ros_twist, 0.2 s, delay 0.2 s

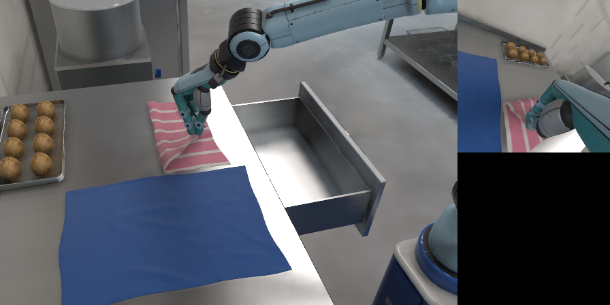R 543 596 946, -4 -3 -100, 67 74 -5, 0, tips 18 49 148, 25 60 149, 4 59 150, -15 57 145, -32 60 130. Camera -235 748 1509, 75 -22 -63, -27 -96 3

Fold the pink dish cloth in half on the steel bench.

twist: {linear: {x: -0.019, y: -0.060, z: -0.048}, angular: {x: 0.17, y: -0.18, z: -0.09}}
gripper: {position: 0.000}
thumb: {thumb_x: 0.000, thumb_y: 0.000, thumb_z: 0.000}
index: {index_x: 0.000, index_y: 0.000, index_z: 0.000}
middle: {middle_x: 0.000, middle_y: 0.000, middle_z: 0.000}
ring: {ring_x: 0.000, ring_y: 0.000, ring_z: 0.000}
little: {little_x: 0.000, little_y: 0.000, little_z: 0.000}
